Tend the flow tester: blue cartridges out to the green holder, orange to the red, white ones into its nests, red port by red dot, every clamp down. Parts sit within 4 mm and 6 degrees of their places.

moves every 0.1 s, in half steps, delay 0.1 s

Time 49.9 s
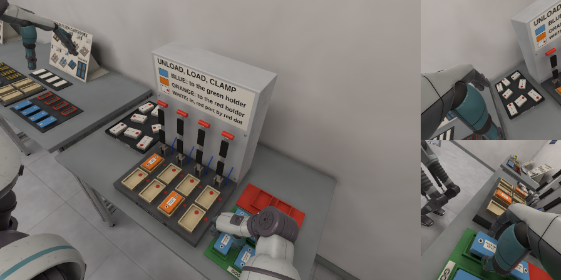C545 R524694324500600500417500556045t521525653i530590655m506592654e514658210 L369588431500600500447500415119t521514652i530370654m506370654e273610430

R500524500t500499500i500501500m500501500
hold
R500506500i500501500m500501500
Rt500499500i500501500m500502500
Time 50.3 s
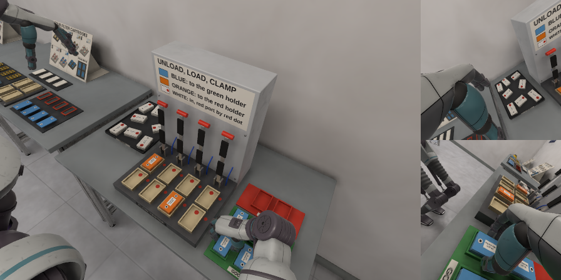C545 R524698324500600500418500557048t521523653i530592655m506592654e513660209 L369588431500600500447500415119t521514652i530370654m506370654e273610430

Rt500498500i500503500m500504500
Rt500493500i500507500m500508500
Rt500494500
Rm500503500
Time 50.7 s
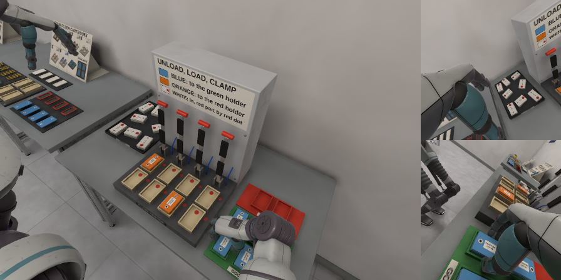C545 R524698324500600500418500557055t521521653i530595655m506597654e513660209 L369588431500600500447500415119t521514652i530370654m506370654e273610430

hold
R500490500
R498474499
R487456506
